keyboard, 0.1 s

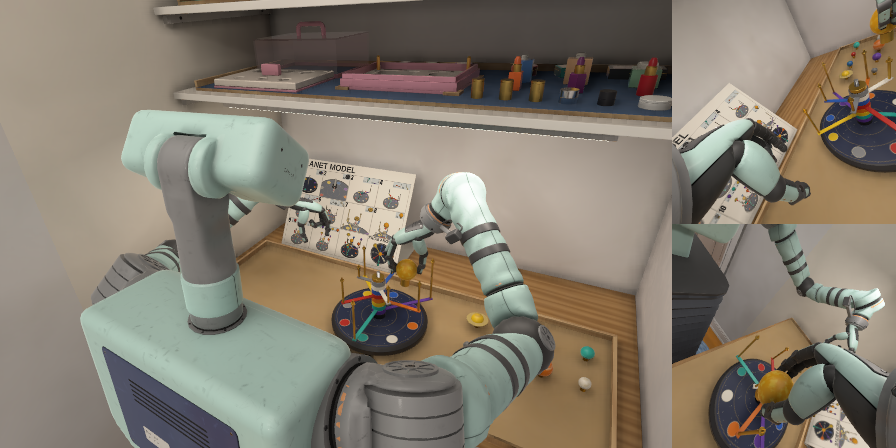R 120 514 740, 0 100 -1, -94 0 34, 38, tips 12 13 104, 20 63 105, 5 64 105. L -83 542 946, 8 99 -15, -89 0 -46, 32, tips 13 -9 105, 13 -69 105, 5 -36 63. Base. Camera 737, -3 48 88, 100 6 0

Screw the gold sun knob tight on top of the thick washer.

R> a10 f1 w15 q2 l1 x15
